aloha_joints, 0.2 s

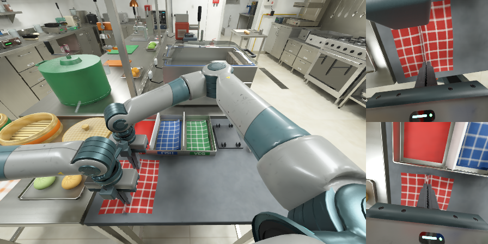R joints 92 17 -100 110 89 -80 -60, 507 3 20, 0 0 -100, -44 -90 0, 2. L joints 82 24 -91 135 -99 92 -95, 387 60 20, 1 -1 -100, -44 -90 0, 2. Torso joints 693. Base. Camera 133 -35 546, 68 -32 -66, -42 -91 0
[1.439, 0.427, -1.591, 2.362, -1.721, 1.602, -1.660, 0.02, 1.611, 0.290, -1.749, 1.924, 1.546, -1.399, -1.054, 0.02, 0.693, 0.000, 0.000, 0.000]

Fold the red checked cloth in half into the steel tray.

[1.479, 0.425, -1.553, 2.373, -1.655, 1.616, -1.650, 0.00, 1.642, 0.295, -1.722, 1.934, 1.585, -1.423, -1.054, 0.00, 0.693, 0.000, 0.000, 0.000]
